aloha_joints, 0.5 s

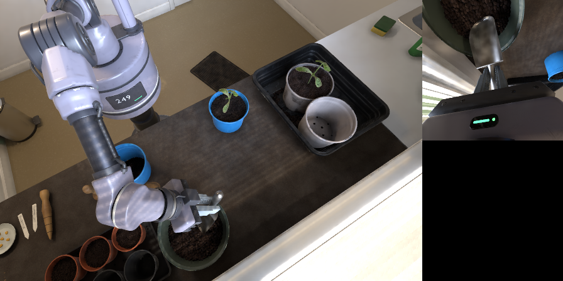R joints 6 62 54 22 71 -132, 702 75 1092, 21 55 -80, -98 12 -18, 17. Torso joints 277. Camera 780 52 1712, -36 17 -92, 50 86 -4
[0.113, 1.079, 0.950, 0.376, 1.245, -2.308, 0.16, 0.277]

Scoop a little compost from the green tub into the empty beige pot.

[0.110, 1.121, 0.966, 0.361, 1.129, -2.302, 0.00, 0.277]
